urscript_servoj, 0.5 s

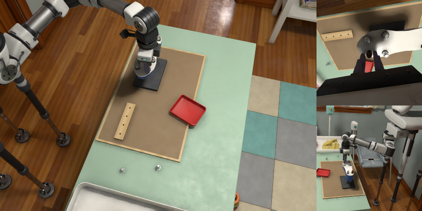R joints -65 103 79 97 75 99 -33, 733 128 184, 0 0 -100, 3 100 0, 23. Torso joints 555. Camera 865 -550 1051, -7 51 -86, 99 14 0
servoj([-1.1259, 1.7994, 1.3852, 1.6861, 1.3175, 1.7248, -0.5713])
rq_move(202)
set_torso([0.555])

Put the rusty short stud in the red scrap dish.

servoj([-1.1181, 1.7688, 1.3636, 1.6855, 1.3463, 1.7519, 0.5709])
